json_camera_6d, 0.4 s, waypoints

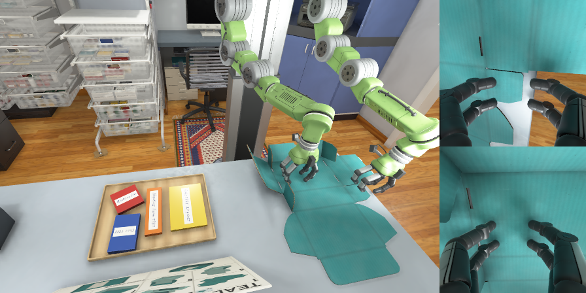R 279 109 814, -4 76 65, 98 -9 17, 51, tips 19 -34 147, 18 33 147, -18 32 146, -18 -32 147. L 516 149 790, -33 75 58, 93 14 35, 47, tips 18 32 130, 18 -32 131, -18 -32 131, -18 32 131. Base. Camera 1500, 5 -75 -65
{"right": {"position": [0.279, 0.109, 0.814], "rotation": [-0.192, -0.643, 0.742, 0.981, -0.093, 0.173], "gripper": 0.051, "thumb": [0.019, -0.034, 0.147], "index": [0.018, 0.033, 0.147], "middle": [-0.018, 0.032, 0.146], "ring": [-0.018, -0.032, 0.147]}, "left": {"position": [0.516, 0.149, 0.790], "rotation": [-0.178, -0.649, 0.739, 0.926, 0.143, 0.349], "gripper": 0.047, "thumb": [0.018, 0.032, 0.130], "index": [0.018, -0.032, 0.131], "middle": [-0.018, -0.032, 0.131], "ring": [-0.018, 0.032, 0.131]}, "base": [0.000, 0.000, 0.000]}

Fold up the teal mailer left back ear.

{"right": {"position": [0.278, 0.121, 0.829], "rotation": [-0.186, -0.650, 0.737, 0.981, -0.085, 0.173], "gripper": 0.067, "thumb": [0.019, -0.032, 0.146], "index": [0.018, 0.049, 0.149], "middle": [-0.018, 0.033, 0.146], "ring": [-0.018, -0.037, 0.148]}, "left": {"position": [0.504, 0.162, 0.794], "rotation": [-0.178, -0.651, 0.738, 0.926, 0.143, 0.350], "gripper": 0.047, "thumb": [0.018, 0.032, 0.130], "index": [0.018, -0.031, 0.131], "middle": [-0.018, -0.031, 0.131], "ring": [-0.018, 0.031, 0.131]}, "base": [0.000, 0.000, 0.000]}
